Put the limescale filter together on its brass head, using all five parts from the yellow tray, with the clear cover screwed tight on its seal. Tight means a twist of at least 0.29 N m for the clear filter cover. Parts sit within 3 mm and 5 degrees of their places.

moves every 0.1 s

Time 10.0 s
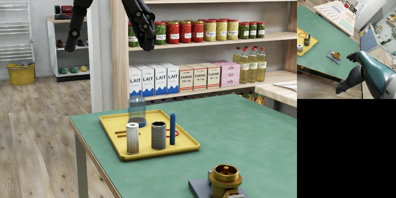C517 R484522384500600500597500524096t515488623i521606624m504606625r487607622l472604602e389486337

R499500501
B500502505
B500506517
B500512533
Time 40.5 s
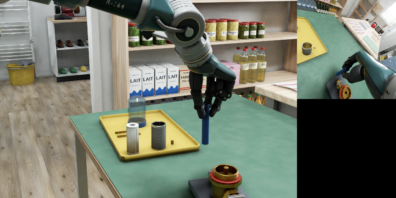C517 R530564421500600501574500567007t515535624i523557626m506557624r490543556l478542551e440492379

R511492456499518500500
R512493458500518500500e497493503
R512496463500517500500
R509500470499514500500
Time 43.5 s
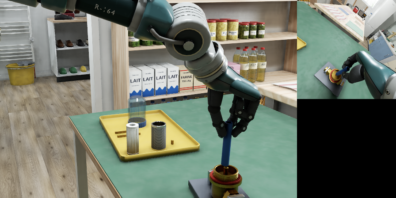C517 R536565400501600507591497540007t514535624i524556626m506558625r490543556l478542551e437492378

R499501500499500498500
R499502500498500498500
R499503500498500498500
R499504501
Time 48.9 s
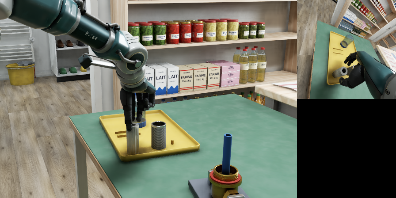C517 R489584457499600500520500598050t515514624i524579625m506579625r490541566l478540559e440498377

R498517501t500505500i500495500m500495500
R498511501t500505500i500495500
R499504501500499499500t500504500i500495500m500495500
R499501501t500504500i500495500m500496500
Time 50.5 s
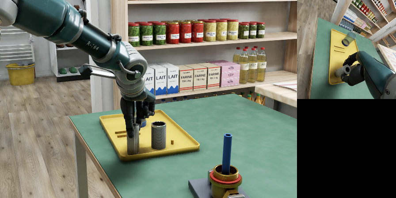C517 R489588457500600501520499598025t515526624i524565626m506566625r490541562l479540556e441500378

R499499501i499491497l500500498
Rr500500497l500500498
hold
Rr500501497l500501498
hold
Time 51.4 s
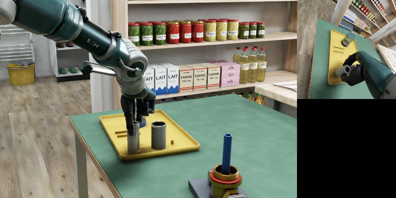C517 R489586457500600501520499598025t515525624i524565626m507566625r490542557l478542551e441499377

R509477489500506500500
R514473482500511500500
R519471476500515500500
R523472471500517500500
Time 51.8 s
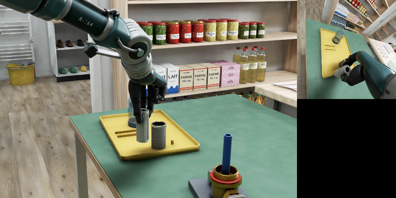C517 R497574448500600501537499593025t515525624i524565626m507566625r490542556l478542551e435492377

R524475468499518500500
R525476467499518500500
R525477469500518500500
R526479469500517500500e494489504
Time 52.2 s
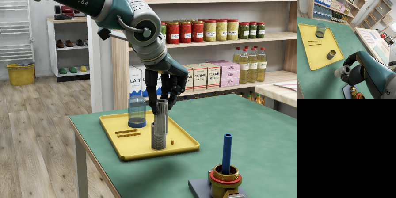C517 R508564434499600501561500580025t515526624i524565626m507566625r490542556l478542551e429486377

R527480468499517500500
R528480468499518500500
R528480468500518499500
R527482467500517499500e505493506
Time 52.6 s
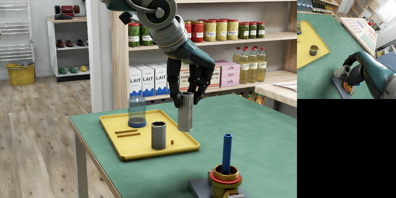C517 R520556420500600501579500561025t515526624i524565626m507566625r490542556l478542551e428482379

R527482467500517500500
R526483469499517500500
R525486470499516499500
R522490473499514499500
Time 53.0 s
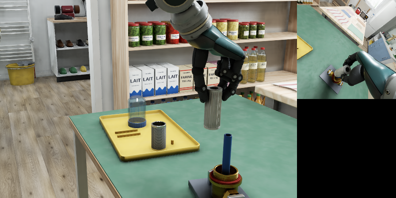C517 R532550406500600501592500540025t515526624i524565626m507566625r490542556l478542551e431479382

R518494477500511500500e512501506
R512498484500507500500
R506501490
R502502495
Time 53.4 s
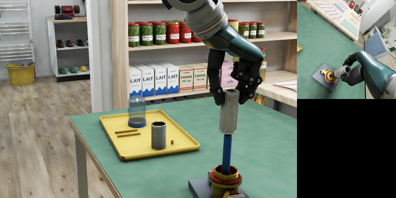C517 R537549400499600501595500532025t515526624i524565626m507566625r490542556l478542551e435479384

hold
hold
hold
hold
hold
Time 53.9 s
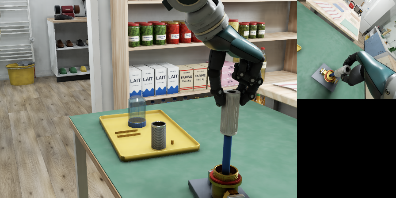C517 R537550399500600501595500532025t515526624i524565626m507566625r490542556l478542551e435480384

Rt503514496m499494498r499501500
hold
hold
R498500501
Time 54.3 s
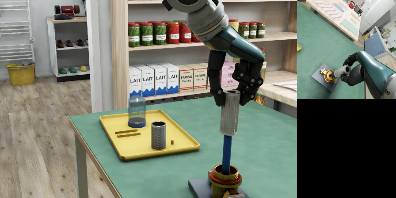C517 R537550400500600501595500532025t516526624i524565626m506566625r490543556l478542551e435480384

R498501502
R498502503
R499503502
R499503501
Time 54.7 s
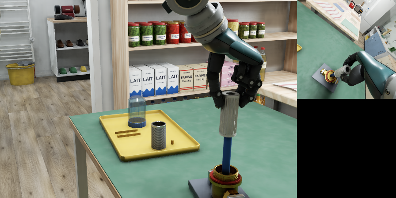C517 R537551400500600501595500532025t516526624i524565626m506566625r490543556l478542551e435480384

R499503500
R498503500
R498503501
R498502501t501514497
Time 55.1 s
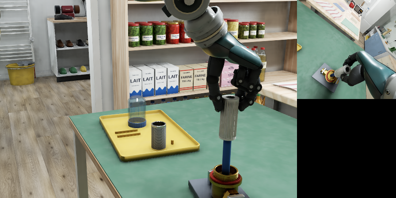C517 R537553400500600501595500532025t516526624i524565626m506566625r490543556l478542551e436481384

hold
hold
R498499500
hold
R498502500
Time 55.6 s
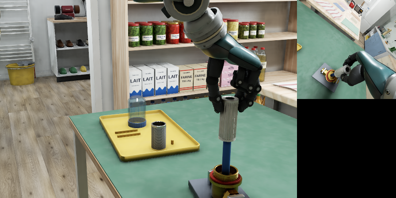C517 R537553400500600501595500532025t515525624i524565626m506566625r490543556l478542551e436481383

R498507500
R498515501
R498522501
R498526500t500514497
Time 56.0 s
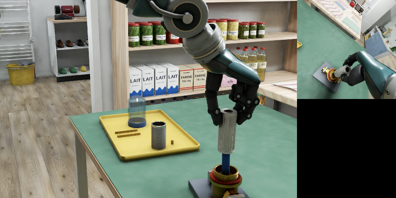C517 R536561400499600501595500532025t515525624i524565626m506566625r490543556l478542551e437483383

R498526501e508511499
R498524501
R499521500
R499515500
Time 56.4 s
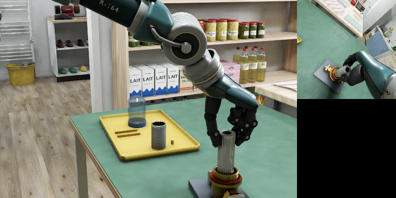C517 R536571400500600501595500532025t514525624i524565626m506566625r490543556l478542551e439487382

R499510501
R499505502
hold
hold
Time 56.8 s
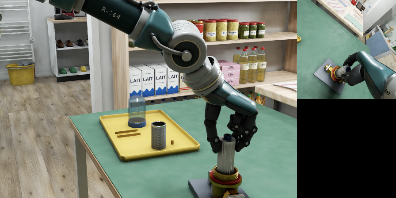C517 R537573400500600501595500532025t514525624i524565626m506566625r490543556l478542551e441488382

R498499500
hold
hold
hold
R499499500t502513497i499493498m500495499
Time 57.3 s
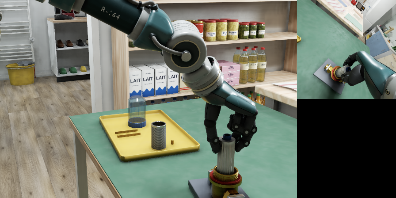C517 R536573400500600501595500532025t514525624i524565626m506566625r490543556l478542551e440488382

Rt501506499i500497499m500498500
R499498500t500499500i500501500m500500499
R499497500m500501500
R498493501t500498500i500502500m500502500
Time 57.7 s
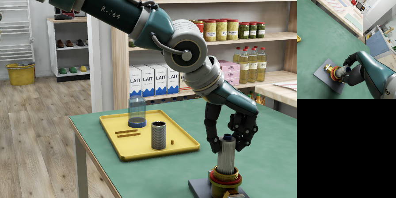C517 R537573400500600501595500532028t514524625i524566626m506567625r490543556l478542551e440488382

R497488503t500498500i500502500m500502500
R494482510500499500500t500496500i500504500m500504500
R490480519500496500500t500498500m500502500r500499502l500499501
R485485531500492499500t501494500i500508500m500507500r500500503l501497503e495488503
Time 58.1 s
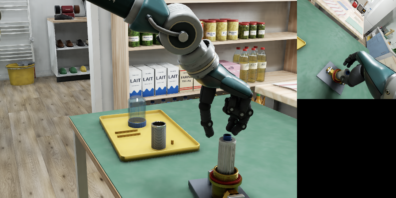C517 R534566406500600501593500536035t514520625i524571626m506571625r490542557l478542551e438484383

R481494541500489500500t501490500i500512500m500512500r500499504l500499504
R478502546500488500500r501497504l501498504
R476507547500488500500t500495500r500497504l501499505
R477509545500488500500r500498504
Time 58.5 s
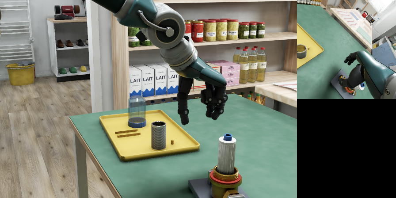C517 R525567425500600500585500552056t515511625i524582626m506582625r490539562l479539557e437479385

R477511543500487500500r500500502l500500503e507501505
R477512544501487500500m501500500r500500502
R477511546501488500500l500500501
R478512546501488500500r500501502
